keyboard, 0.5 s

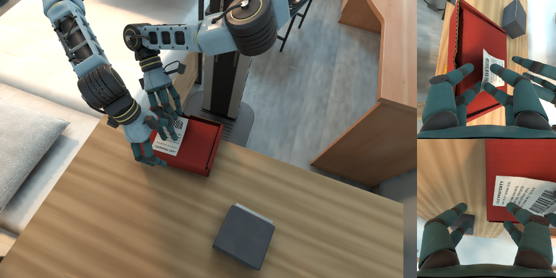R -97 574 263, 43 88 -20, 29 8 95, 65, tips 19 -40 131, 19 41 132, -19 40 131, -19 -40 131. L -87 592 378, 33 65 -68, -21 -66 -72, 26, tips 18 13 131, 19 -29 132, -19 -10 132, -19 2 127. Base. Camera 699, 4 89 46, 100 -4 0

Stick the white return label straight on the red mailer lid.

R> d5 f18 w4 L> x1
